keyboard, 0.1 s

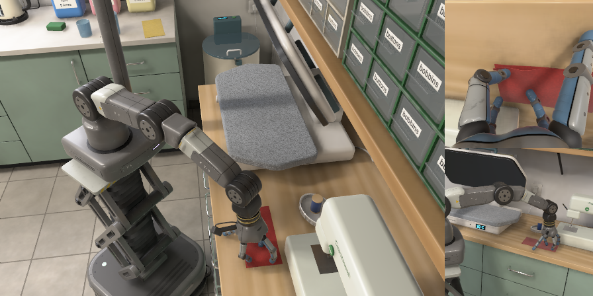R 58 884 555, 13 99 -11, 61 1 80, 41, tips 0 -27 123, 99 0 106, 0 27 123, -52 0 123. Camera 897, -2 67 74, 100 3 0

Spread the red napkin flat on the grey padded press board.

> a4 r2 w2 z2
